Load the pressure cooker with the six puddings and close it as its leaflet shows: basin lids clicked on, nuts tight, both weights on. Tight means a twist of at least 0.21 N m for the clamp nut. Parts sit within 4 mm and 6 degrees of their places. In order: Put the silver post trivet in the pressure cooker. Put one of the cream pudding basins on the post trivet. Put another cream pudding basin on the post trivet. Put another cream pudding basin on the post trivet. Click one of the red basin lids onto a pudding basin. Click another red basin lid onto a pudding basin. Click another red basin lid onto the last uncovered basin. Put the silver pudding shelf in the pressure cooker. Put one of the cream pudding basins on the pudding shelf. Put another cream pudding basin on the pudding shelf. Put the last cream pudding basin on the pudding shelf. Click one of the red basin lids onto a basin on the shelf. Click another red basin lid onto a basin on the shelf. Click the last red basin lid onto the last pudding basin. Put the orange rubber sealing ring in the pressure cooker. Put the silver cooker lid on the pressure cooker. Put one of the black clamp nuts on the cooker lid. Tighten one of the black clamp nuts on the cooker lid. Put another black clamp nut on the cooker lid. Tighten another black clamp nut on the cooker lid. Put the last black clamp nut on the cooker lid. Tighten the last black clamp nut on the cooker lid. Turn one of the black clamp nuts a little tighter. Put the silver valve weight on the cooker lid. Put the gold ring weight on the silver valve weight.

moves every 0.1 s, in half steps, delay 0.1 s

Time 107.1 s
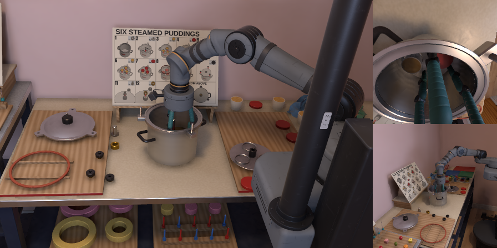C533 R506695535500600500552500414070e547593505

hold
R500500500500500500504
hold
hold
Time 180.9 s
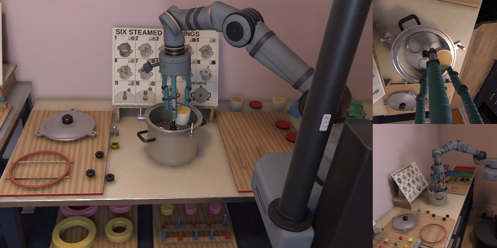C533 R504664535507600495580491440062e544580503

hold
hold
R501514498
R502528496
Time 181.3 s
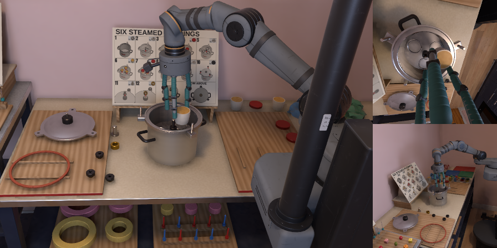C533 R504664535507600495580491440062e544580503

R502538496
R501540498
R502540501
R500534500
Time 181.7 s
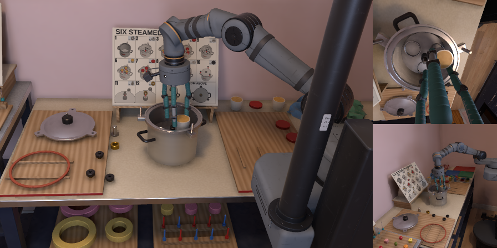C533 R504673534508600495580491440062e544584504

R501528498
R501520498
R500510500
hold
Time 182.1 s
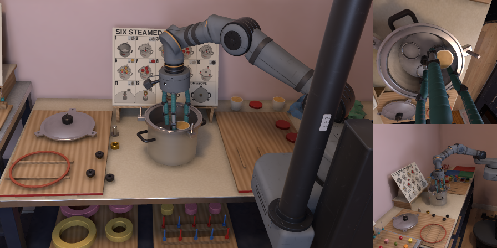C533 R504679534508600495580491440062e544587504

hold
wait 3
R502502501
R504504502
hold
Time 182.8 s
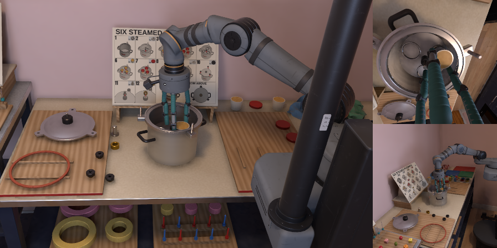C533 R504679534507600495580491440062e544587504

R500502500
R499504497
R501504498
R500504500
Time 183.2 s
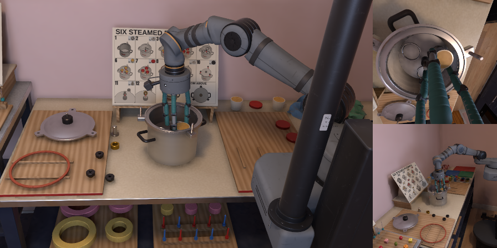C533 R504680534507600495580491440062e544588505

R500504500
R500504500
hold
R500502500
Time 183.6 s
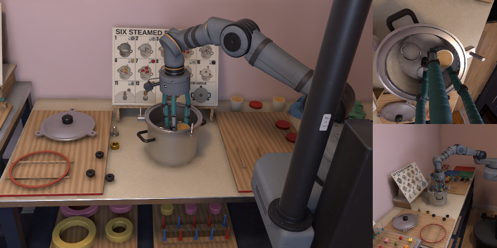C533 R504681534507600495580491440062e544588505

R500504500
R500504500
R500504500
R501504498
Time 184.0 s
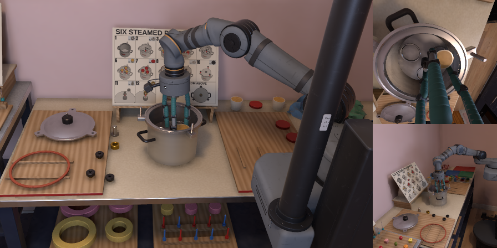C533 R504682534507600495580491440062e544589505

R501504498
R500504500
R500504500
R500506500
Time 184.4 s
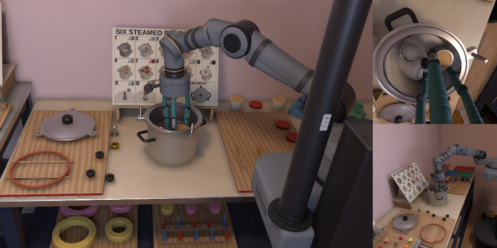C533 R504683534507600495580491440062e543589505

R500500500
hold
hold
hold
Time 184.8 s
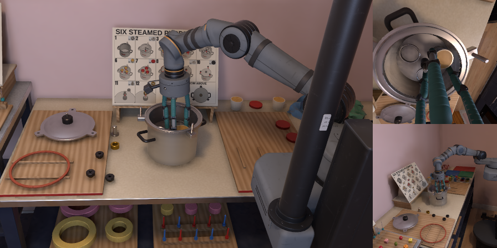C533 R504683534507600495580491440062e543589505

hold
hold
R500500500500500500515
R500500500500500500507
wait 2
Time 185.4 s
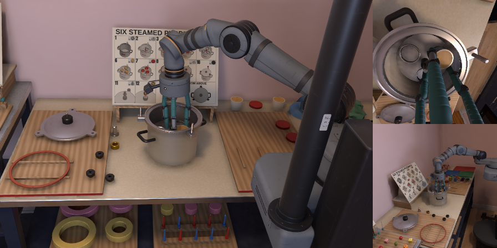C533 R504683534507600495580491440068e543589505

hold
hold
R500488500
R499474502
R499462502
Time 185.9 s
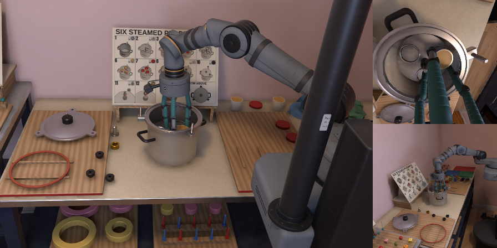C533 R504682534507600495580491440069e544589505

R500456500
R500454500
R501456498
R501474498
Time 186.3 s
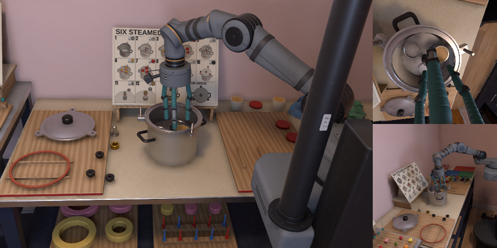C533 R504673534507600495580491440069e544584504

hold
hold
R499500502
hold
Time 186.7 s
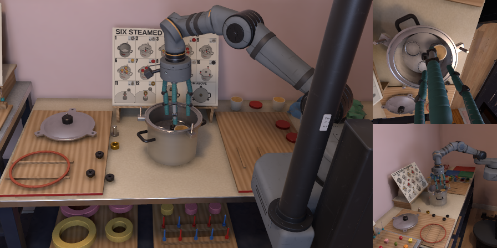C533 R504669534507600495580491440069e545582503

R500490500
R503474499
R506456501500500500511
R510442503
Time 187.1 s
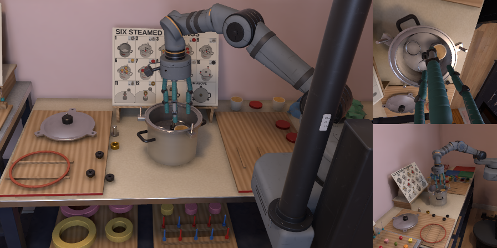C533 R505667534507600495580491440069e545580503

R523446511505504503500
R547466522515512510500
R571484532522516515500
R584492538523516518500
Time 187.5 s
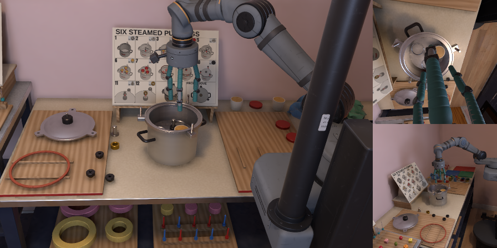C533 R510656537504600500578497437080e553572501

R583498540523516518500
R580500541523516518500e601474475
R577500543523516518500
R577502548523516518500
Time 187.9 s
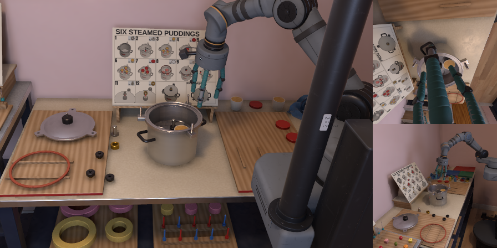C533 R528656546492598519568519429080e576563495

R573508555523516518500
R570514562521516517500
R568516566520516514500
R567520568520514514500
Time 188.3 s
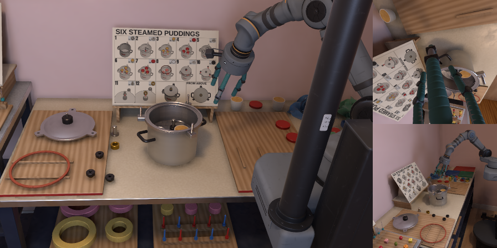C533 R545657557483591537555540427080e592562492

R565524569522514515500
R564524571522514515500
R561524571522514515500
R562526574522514515500
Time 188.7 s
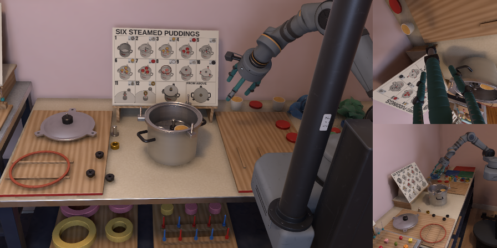C533 R560662572479582553541557429080e602568493

R562526574522514515500
R559526575524514516500
R550530577522514515500
R535536579519512511500
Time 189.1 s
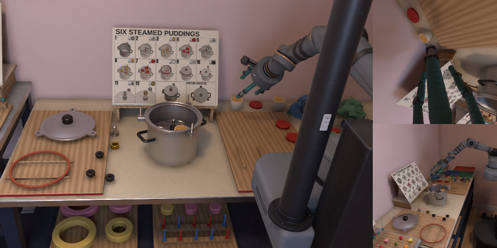C533 R573668588477570568527571435080e611585492

R516544583514508509500
R499548581
R489546574504502500500
R482544565
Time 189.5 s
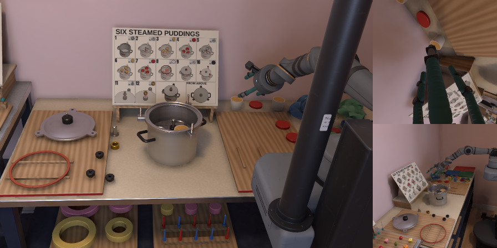C533 R578678605477563574518578440080e613604501

R483538554
R485532546
R489526537
R491520527
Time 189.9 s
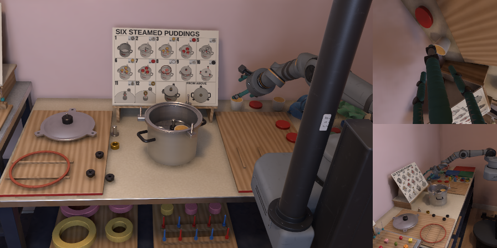C533 R574686617477562575518578441080e609614512

R496510518
R498504508
hold
hold
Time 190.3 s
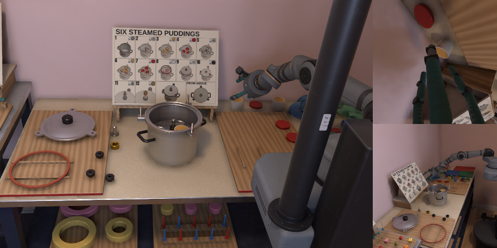C533 R573689621478562575518579441080e608617516

hold
R497508507
R493518514
R490524520
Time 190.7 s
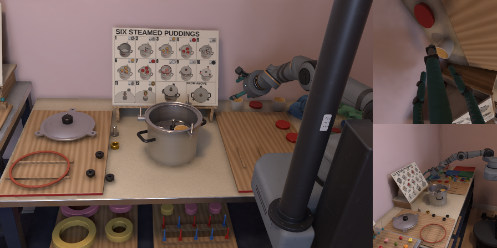C533 R573690622478562576518579441080e607618516

R490522522500500500494
R492522521
R494524517
R497522512
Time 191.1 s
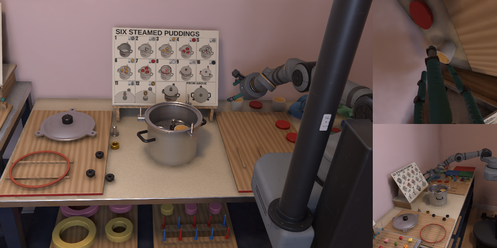C533 R571696627477562575518579441074e604622521

R497518505
hold
R500502500
hold
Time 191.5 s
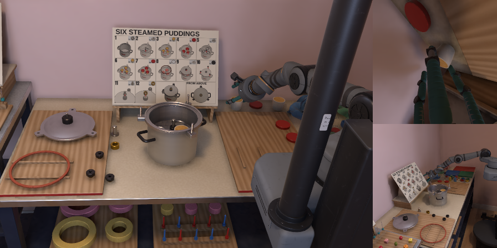C533 R570699628478562575518579441074e603625523

hold
R502500501
R504498502
R504498502
hold
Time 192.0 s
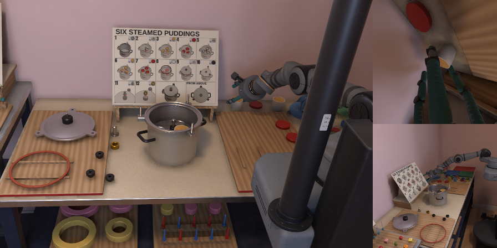C533 R571699628478562576518579441074e603625523

hold
R500500500500500500486
hold
hold
hold
